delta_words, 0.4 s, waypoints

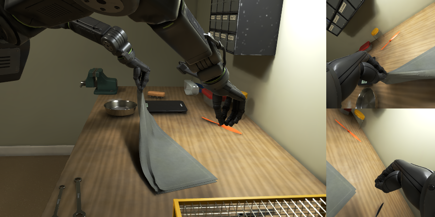R 161 246 676, 1 100 1, 85 -1 53, 0, tips 12 32 104, 17 39 104, 3 40 105, -10 42 103, -23 44 92. L -73 251 1027, 0 100 0, -85 1 -52, 0, tips 11 -32 104, 17 -38 104, 3 -41 106, -10 -39 103, -23 -40 92. Camera 426, 1 31 95, 100 -3 0

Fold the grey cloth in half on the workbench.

R right 21 up 18 away 13 tipaway 0t501503499i500501500m500500500r500500500l500500500 L right 26 up 13 away 9 tipright 1t502490497i499503499m501504498r500499500
